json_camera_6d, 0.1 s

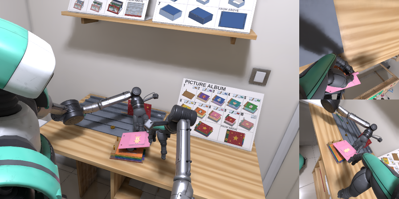R 30 179 782, -8 90 44, -39 -43 81, 86, tips 16 -4 124, 24 97 126, 6 97 125, -10 41 66, -21 39 60. L -9 153 986, 23 50 -84, -5 -85 -52, 0, tips 15 -41 124, 23 -52 126, 7 -54 125, -10 -42 56, -22 -42 51. Base. Camera 679, 8 -89 -45
{"right": {"position": [0.030, 0.179, 0.782], "rotation": [-0.918, 0.108, -0.382, -0.390, -0.431, 0.814], "gripper": 0.086, "thumb": [0.016, -0.004, 0.124], "index": [0.024, 0.097, 0.126], "middle": [0.006, 0.097, 0.125], "ring": [-0.010, 0.041, 0.066], "little": [-0.021, 0.039, 0.060]}, "left": {"position": [-0.009, 0.153, 0.986], "rotation": [0.972, -0.161, 0.174, -0.048, -0.852, -0.522], "gripper": 0.000, "thumb": [0.015, -0.041, 0.124], "index": [0.023, -0.052, 0.126], "middle": [0.007, -0.054, 0.125], "ring": [-0.010, -0.042, 0.056], "little": [-0.022, -0.042, 0.051]}, "base": [0.000, 0.000, 0.000]}

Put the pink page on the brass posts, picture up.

{"right": {"position": [0.030, 0.179, 0.782], "rotation": [-0.918, 0.108, -0.382, -0.390, -0.430, 0.814], "gripper": 0.085, "thumb": [0.016, -0.004, 0.124], "index": [0.024, 0.097, 0.126], "middle": [0.006, 0.098, 0.125], "ring": [-0.010, 0.041, 0.066], "little": [-0.021, 0.039, 0.060]}, "left": {"position": [-0.015, 0.155, 0.987], "rotation": [0.974, -0.142, 0.175, -0.033, -0.857, -0.514], "gripper": 0.000, "thumb": [0.017, -0.057, 0.117], "index": [0.021, -0.043, 0.122], "middle": [0.006, -0.047, 0.121], "ring": [-0.010, -0.042, 0.057], "little": [-0.021, -0.042, 0.051]}, "base": [0.000, 0.000, 0.000]}
